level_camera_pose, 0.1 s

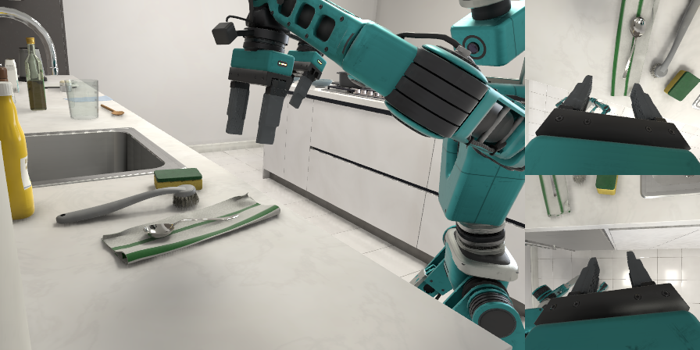R 65 125 1019, -39 87 -32, -63 0 78, 51. L -15 130 645, -13 99 -11, -63 0 78, 70. Camera 1210, 1 30 95, 100 -4 0
R516531505461587468437500578051 L496533411487599489437500578070

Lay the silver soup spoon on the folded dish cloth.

done
